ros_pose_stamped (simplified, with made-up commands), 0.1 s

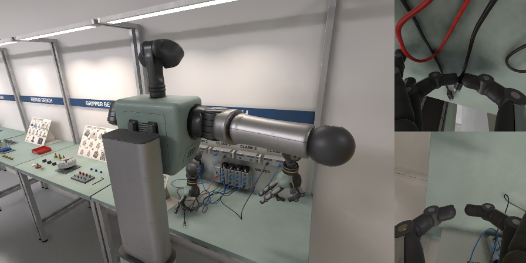R 253 -468 221, 8 3 -100, -35 94 0, 11, tips 0 -15 128, 23 103 129, 0 14 130, -23 103 129. L 242 8 21, -26 -3 -96, 34 -94 -6, 4, tips 0 12 128, 23 -81 144, 0 -10 130, -23 -77 145. Base. Camera -587 -534 793, 83 47 -31, 48 -87 -5
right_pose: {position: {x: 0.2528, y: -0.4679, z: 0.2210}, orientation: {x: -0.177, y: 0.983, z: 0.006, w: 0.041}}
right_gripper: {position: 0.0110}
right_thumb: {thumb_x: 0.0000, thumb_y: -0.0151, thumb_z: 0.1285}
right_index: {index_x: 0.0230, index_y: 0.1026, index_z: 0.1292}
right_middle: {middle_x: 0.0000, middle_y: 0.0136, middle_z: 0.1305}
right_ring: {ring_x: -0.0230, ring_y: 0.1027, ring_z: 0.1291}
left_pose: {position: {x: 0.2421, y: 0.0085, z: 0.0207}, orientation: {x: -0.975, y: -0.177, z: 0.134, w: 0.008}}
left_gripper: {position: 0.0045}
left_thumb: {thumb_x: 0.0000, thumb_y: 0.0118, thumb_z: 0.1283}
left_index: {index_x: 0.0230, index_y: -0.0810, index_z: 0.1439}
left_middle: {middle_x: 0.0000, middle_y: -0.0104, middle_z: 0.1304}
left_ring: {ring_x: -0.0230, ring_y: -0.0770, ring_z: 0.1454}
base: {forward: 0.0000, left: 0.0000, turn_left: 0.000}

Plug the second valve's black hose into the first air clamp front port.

right_pose: {position: {x: 0.2527, y: -0.4679, z: 0.2209}, orientation: {x: -0.177, y: 0.983, z: 0.006, w: 0.041}}
right_gripper: {position: 0.0113}
right_thumb: {thumb_x: 0.0000, thumb_y: -0.0150, thumb_z: 0.1285}
right_index: {index_x: 0.0230, index_y: 0.1028, index_z: 0.1293}
right_middle: {middle_x: 0.0000, middle_y: 0.0137, middle_z: 0.1304}
right_ring: {ring_x: -0.0230, ring_y: 0.1020, ring_z: 0.1292}
left_pose: {position: {x: 0.2430, y: 0.0085, z: 0.0371}, orientation: {x: -0.973, y: -0.186, z: 0.134, w: 0.007}}
left_gripper: {position: 0.0000}
left_thumb: {thumb_x: 0.0000, thumb_y: 0.0068, thumb_z: 0.1254}
left_index: {index_x: 0.0230, index_y: -0.0780, index_z: 0.1449}
left_middle: {middle_x: 0.0000, middle_y: -0.0015, middle_z: 0.1258}
left_ring: {ring_x: -0.0230, ring_y: -0.0780, ring_z: 0.1454}
base: {forward: 0.0002, left: 0.0001, turn_left: 0.000}
